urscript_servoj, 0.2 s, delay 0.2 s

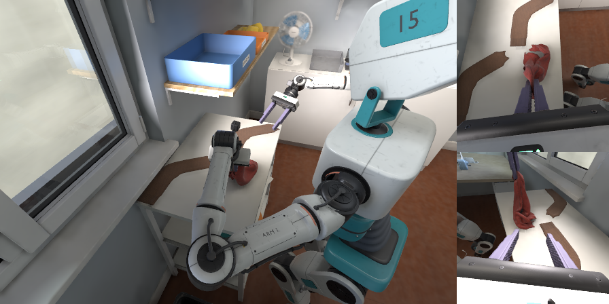R joints 86 63 -91 93 -38 58 -74, 493 -156 918, 6 84 -54, 100 -8 0, 70. L joints 97 72 -83 128 -80 70 -1, 410 189 937, 27 -41 -87, -84 -54 0, 7. Torso joints 270. Base. Camera 6 631 1545, 52 -54 -66, -73 -68 -2
servoj([1.5002, 1.0945, -1.5903, 1.6263, -0.6617, 1.0204, -1.2833]) # right
rq_move(115) # right
servoj([1.6954, 1.2638, -1.4558, 2.2338, -1.3915, 1.2188, -0.0129]) # left
rq_move(241) # left
set_torso([0.270])
set_base([0.000, 0.000, 0.0000])

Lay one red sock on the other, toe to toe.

servoj([1.6215, 1.3525, -1.4720, 2.1670, -1.3342, 1.2178, -0.3112]) # left
rq_move(247) # left
set_base([0.000, 0.000, -0.0001])
